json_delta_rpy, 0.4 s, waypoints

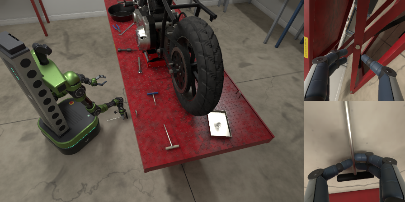R 474 -280 22, 9 2 -100, 59 81 7, 3, tips 0 -12 128, 12 9 130, -12 9 130. L 517 -21 422, 87 -50 0, -17 -29 -94, 33, tips 0 26 146, 12 -24 147, -12 -25 146. Base. Camera -441 -1353 1906, 53 39 -76, 61 -79 2

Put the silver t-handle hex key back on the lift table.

{"right": {"position": {"x": -1.3, "y": 2.8, "z": 10.0}, "rotation": {"roll": 2.7, "pitch": -6.2, "yaw": -14.6}, "grip": 0.00, "thumb": {"thumb_x": 0.0, "thumb_y": 5.1, "thumb_z": -2.6}, "index": {"index_x": 0.0, "index_y": -4.5, "index_z": -2.3}, "middle": {"middle_x": 0.0, "middle_y": -3.8, "middle_z": -2.0}}, "left": {"position": {"x": 0.1, "y": 0.0, "z": -0.1}, "rotation": {"roll": 0.0, "pitch": -0.1, "yaw": 0.0}, "thumb": {"thumb_x": 0.0, "thumb_y": 0.1, "thumb_z": 0.0}, "index": {"index_x": 0.0, "index_y": -0.4, "index_z": -0.1}, "middle": {"middle_x": 0.0, "middle_y": -0.1, "middle_z": -0.1}}, "base": {"forward": 0.2, "left": 0.4, "turn_left": 0.0}}
